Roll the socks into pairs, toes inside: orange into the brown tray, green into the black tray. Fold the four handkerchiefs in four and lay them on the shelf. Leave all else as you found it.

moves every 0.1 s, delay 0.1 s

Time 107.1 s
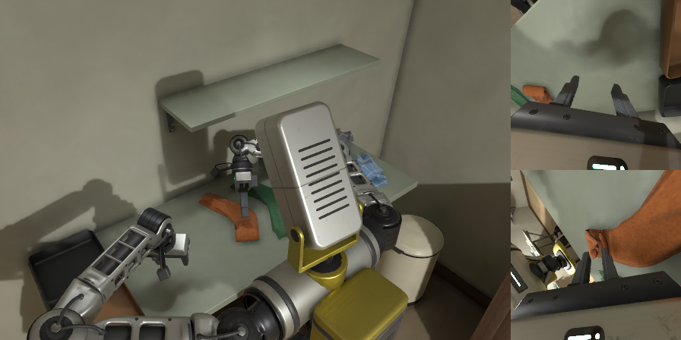C537 R492717481508574433490567574026e559678504 L447711430501594534400500503060e421660345

R500491500515500501506
R500492498515500502500e506479500
R501493497515500502506e505482500
R501493496515500501500e504484499
R500494496515500502506e501484498
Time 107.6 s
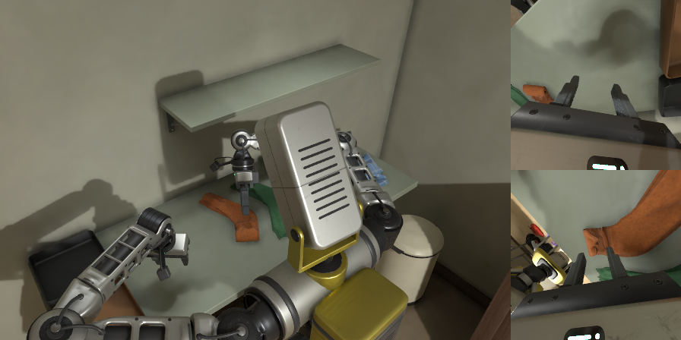C537 R493712480505590458488543590038e562668504 L447711431501594534400500503060e421660345

R500496496515499502500e501486498
R501498496515500502504e500487498
R501500495515500501500e499489498
R500501495515500501504
R500501495515500502500
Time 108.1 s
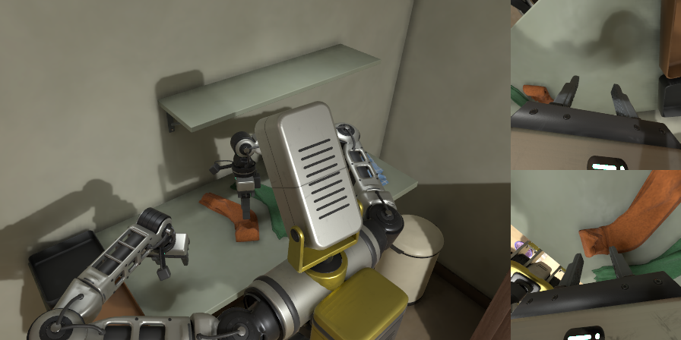C537 R493712477502599489487511599052e562661503 L447711430501594534400500503060e421660345

R501501494515500502504
R501501494515500502500
R501501493515500502504
R501501492515500501500
R501502493513500501500
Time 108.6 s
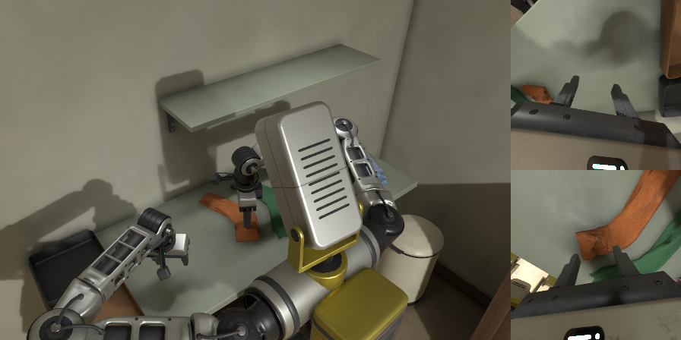C537 R493712474498599515487485598060e558655500 L447711430501594534400500503060e421660345

R500502494510500501500
R500501497507500501500
R500500499
hold
hold
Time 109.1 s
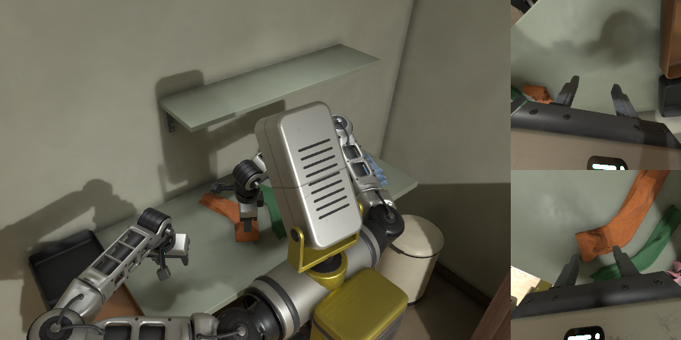C537 R494713472496596526488474596060e555653498 L447711430501594534400500503060e421660345

R500503501498500499505
R501507502497500499511
R501510503497500499500
R501512503496500500506
R500513503495500500500
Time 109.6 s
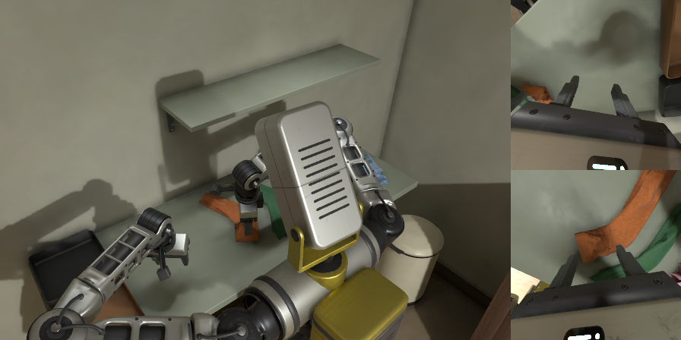C537 R494717473498598521487479597077e556656500 L447711430501594534400500503060e421660345

R500513502495500499500
R500514500496500499500
R501514500497500500500
R500514500498500500500
R500513500497500500500
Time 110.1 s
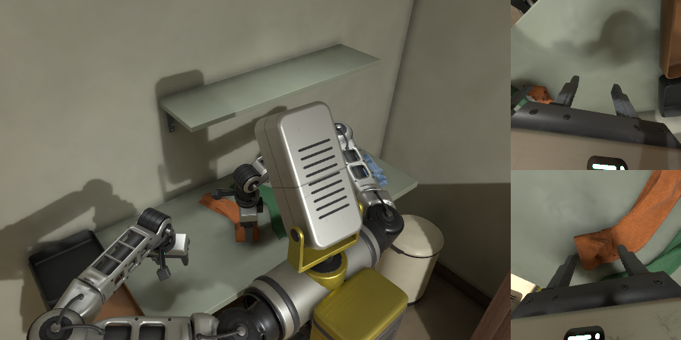C537 R494725473499599513487486598077e557661501 L447711430501594534400500503060e421660345

R500510500
R500507500498500500500
R500504499
hold
R500500500
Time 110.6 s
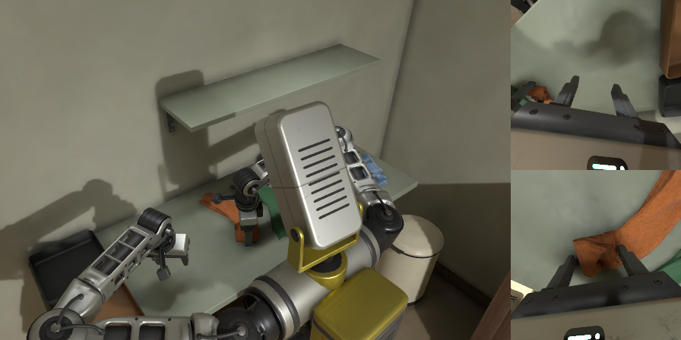C537 R494728473499599511487489599077e557664502 L447711430501594534400500503060e421660345

hold
R500500501500500500493
R500500502501500500500
R500500503502501500487e500495499
R499500503
R499500503501500500494
R500500503
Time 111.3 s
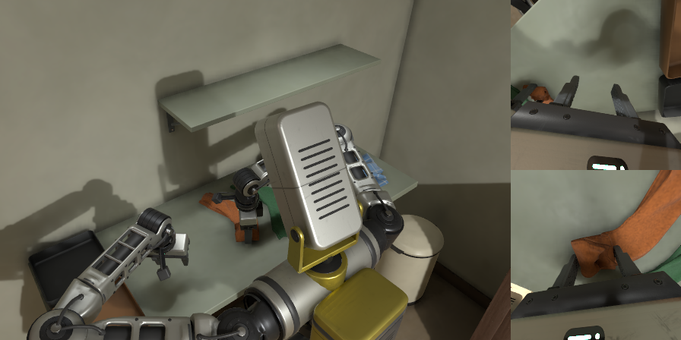C537 R494728475499599513488487598057e557663502 L447711430501594534400500503060e421660344

R500499502499500500495
R500498503495500500500
R499498503492500499496
R499498502490500499500
R500498502489500499496
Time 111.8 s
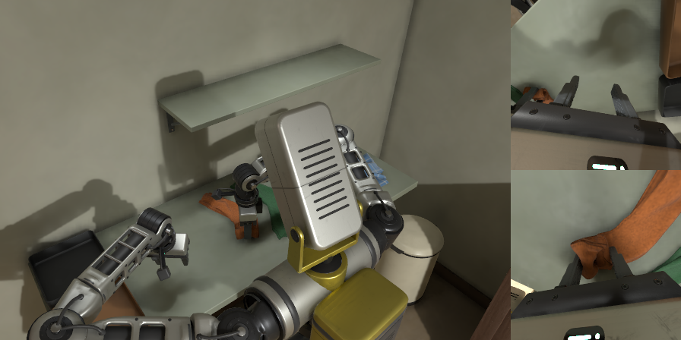C537 R493727476500600504487496599048e560664503 L447711430501594534400500503060e421660345

R500497502488500499500
R500497502487500499497
R500497503487500498500
R500497502488500498500
R499499501492500499500
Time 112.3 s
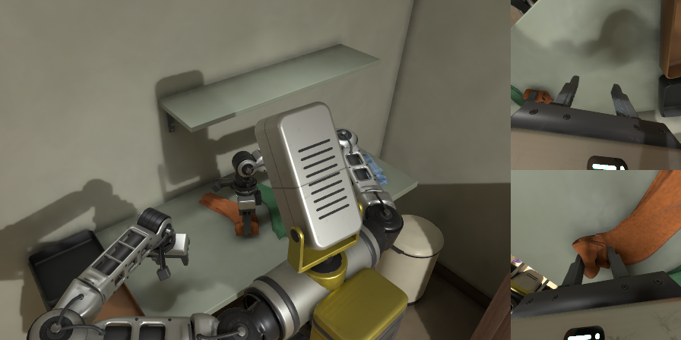C537 R493725477503598481488520597041e562669504 L447711430501594534400500503060e421660345

hold
R500500500
hold
R500500500501500500494
R500500501
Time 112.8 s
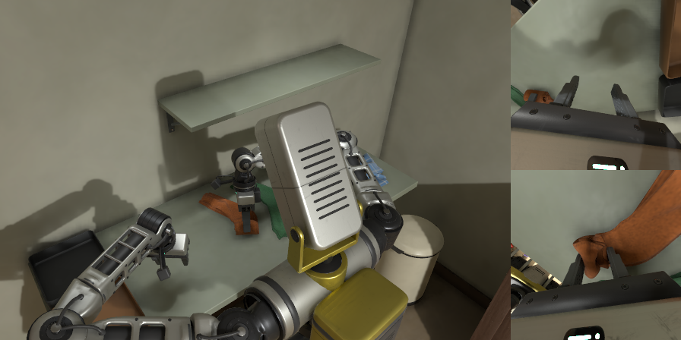C537 R493725477503597476488524596040e562669504 L447711430501594534400500503060e421660345

R500501502500500501494
hold
R500501502500500500495
R500501502
R500501502498500499500
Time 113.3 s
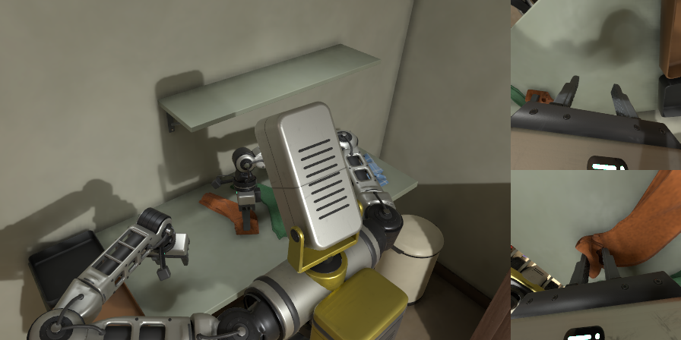C537 R493726478503597476488524596024e563670504 L447711430501594534400500503060e421660345

R500499502492500499500
R500498503488500499500
R500497504486500499500
R499497503486500499500
R499497503486500498500
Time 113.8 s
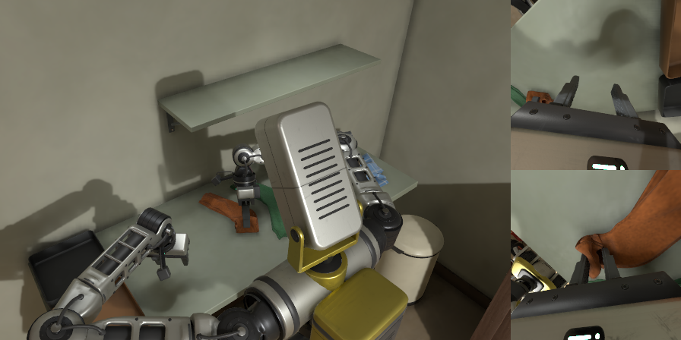C537 R493725480505590456489544589024e563674504 L447711430501594534400500503060e421660345

R500497503486500498500
R500497503486500499500
R500498503486500499500
R499498503486500498500
R499497503486500498500
